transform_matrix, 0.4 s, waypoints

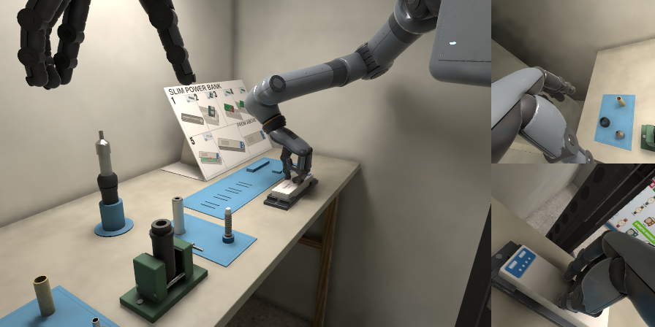R 276 -360 851, 0 -1 -100, -77 64 -1, 14, tips 17 26 125, 25 62 126, 6 51 125, -13 40 67. L 600 76 1142, 0 0 -100, -100 0 0, 96, tips 17 13 122, 29 -106 123, 6 -107 125, -18 -107 121. Base. Camera 529 403 1159, -14 -93 -33, -99 15 1
right matrix: -0.644 -0.765 0.000 0.276 -0.765 0.644 -0.011 -0.360 0.008 -0.007 -1.000 0.851; gripper: 0.014; thumb: 0.017 0.026 0.125; index: 0.025 0.062 0.126; middle: 0.006 0.051 0.125; ring: -0.013 0.040 0.067
left matrix: 0.000 -1.000 0.002 0.600 -1.000 0.000 -0.003 0.076 0.003 -0.002 -1.000 1.142; gripper: 0.096; thumb: 0.017 0.013 0.122; index: 0.029 -0.106 0.123; middle: 0.006 -0.107 0.125; ring: -0.018 -0.107 0.121
base: 0.000 0.000 0.000

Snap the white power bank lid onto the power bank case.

right matrix: -0.645 -0.764 -0.002 0.276 -0.764 0.645 0.004 -0.360 -0.001 0.004 -1.000 0.856; gripper: 0.004; thumb: 0.017 0.036 0.122; index: 0.025 0.059 0.124; middle: 0.006 0.062 0.125; ring: -0.013 0.041 0.066
left matrix: 0.000 -1.000 0.000 0.602 -1.000 0.000 0.000 0.073 0.000 0.000 -1.000 1.142
